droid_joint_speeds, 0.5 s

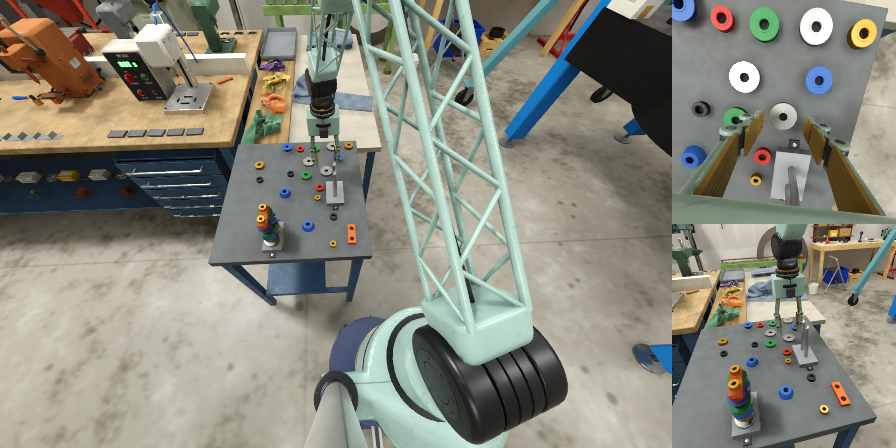R joints -15 50 98 -1 32 17, 811 212 71, -1 -1 -100, 0 -100 1, 72. Torso joints 260. Camera 48 207 793, 51 -3 -86, -5 -100 0

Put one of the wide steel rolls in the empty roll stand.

[0.00, 0.01, -0.01, 0.00, -0.01, 0.00, 0.59, 0.000]
